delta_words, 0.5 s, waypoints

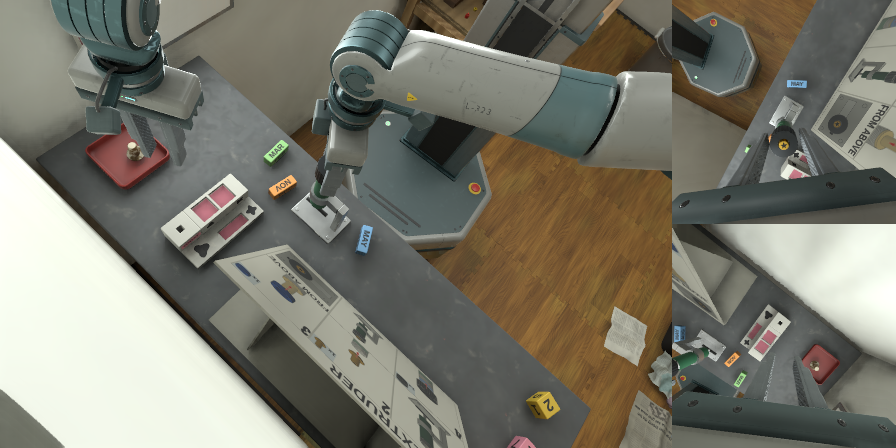R -149 565 319, 0 100 0, -97 0 23, 34. L 100 596 326, 0 100 0, -7 0 -100, 55. Camera 1543, 17 92 36, 98 -18 0

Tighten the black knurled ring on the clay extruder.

R right 0 L right 0 ccw 43
